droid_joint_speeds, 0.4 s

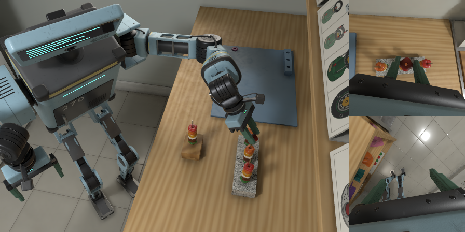R joints 4 133 39 113 128 -81 43, 431 -291 243, 0 0 -100, 0 -100 0, 110. L joints 121 41 -76 82 -122 89 60, 689 328 202, 52 23 -82, 40 -91 0, 33. Torso joints 383. Base. Camera 1048 -246 1055, -53 38 -76, 62 78 -4

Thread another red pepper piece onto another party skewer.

[-0.01, 0.00, 0.00, 0.00, 0.00, 0.00, 0.00, 0.00, -0.02, 0.03, -0.08, 0.03, 0.00, -0.08, 0.05, 0.78, 0.001, 0.000, 0.000, 0.000]
